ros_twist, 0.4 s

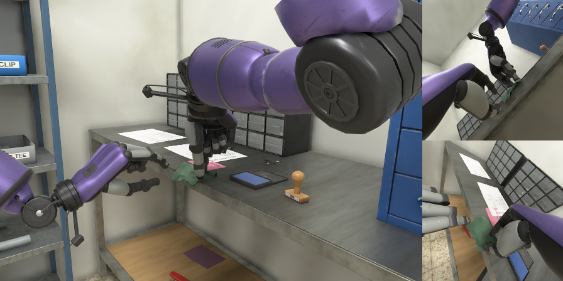R 584 -371 907, 1 0 -100, 100 -7 1, 6, tips 26 61 217, 27 111 219, 11 76 128, -17 71 114, -37 68 103. L 590 -227 888, 74 -61 -28, -6 35 -93, 18, tips 26 -50 217, 37 -113 219, 3 -76 130, -18 -71 116, -38 -68 104. Camera -349 -502 1207, 97 11 -22, 11 -99 1

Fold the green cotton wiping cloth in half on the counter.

right_twist: {linear: {x: 0.000, y: 0.000, z: 0.000}, angular: {x: 0.00, y: 0.00, z: 0.00}}
right_gripper: {position: 0.009}
right_thumb: {thumb_x: 0.000, thumb_y: 0.000, thumb_z: 0.000}
right_index: {index_x: 0.000, index_y: 0.000, index_z: 0.000}
right_middle: {middle_x: 0.000, middle_y: 0.000, middle_z: 0.000}
right_ring: {ring_x: 0.000, ring_y: 0.000, ring_z: 0.000}
right_little: {little_x: 0.000, little_y: 0.000, little_z: 0.000}
left_twist: {linear: {x: -0.018, y: -0.040, z: -0.034}, angular: {x: -0.09, y: 0.09, z: -0.06}}
left_gripper: {position: 0.019}
left_thumb: {thumb_x: 0.000, thumb_y: 0.000, thumb_z: 0.000}
left_index: {index_x: 0.000, index_y: 0.000, index_z: 0.000}
left_middle: {middle_x: 0.000, middle_y: 0.000, middle_z: 0.000}
left_ring: {ring_x: 0.000, ring_y: 0.000, ring_z: 0.000}
left_little: {little_x: 0.000, little_y: 0.000, little_z: 0.000}
